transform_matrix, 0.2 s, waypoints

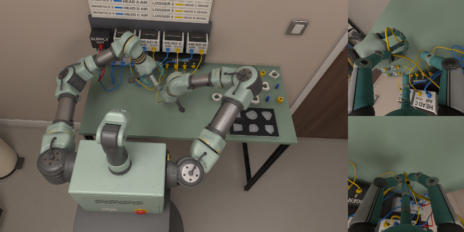R 484 -129 960, 32 18 -93, -14 98 14, 7, tips 0 -10 146, 12 6 146, -9 4 146. L 505 -79 1072, 0 -42 -91, 9 90 -42, 73, tips 0 44 147, 39 -22 147, -39 -22 147. Base. Camera -284 -134 2035, 53 -3 -85, 2 -100 5
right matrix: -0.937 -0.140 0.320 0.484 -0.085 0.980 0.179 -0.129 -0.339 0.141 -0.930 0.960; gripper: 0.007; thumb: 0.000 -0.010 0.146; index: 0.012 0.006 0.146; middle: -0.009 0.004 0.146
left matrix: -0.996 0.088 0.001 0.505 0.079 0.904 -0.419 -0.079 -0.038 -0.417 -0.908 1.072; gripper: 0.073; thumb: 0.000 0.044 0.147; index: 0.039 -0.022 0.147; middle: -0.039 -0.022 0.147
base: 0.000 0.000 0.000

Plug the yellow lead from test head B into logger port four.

right matrix: -0.825 -0.308 0.474 0.496 -0.331 0.943 0.037 -0.189 -0.458 -0.127 -0.880 0.980; gripper: 0.000; thumb: 0.000 -0.001 0.141; index: -0.001 0.000 0.138; middle: 0.004 -0.001 0.139
left matrix: -0.996 0.088 0.003 0.504 0.079 0.905 -0.419 -0.049 -0.040 -0.417 -0.908 1.142; gripper: 0.074; middle: -0.040 -0.023 0.147
base: 0.000 0.000 -0.001
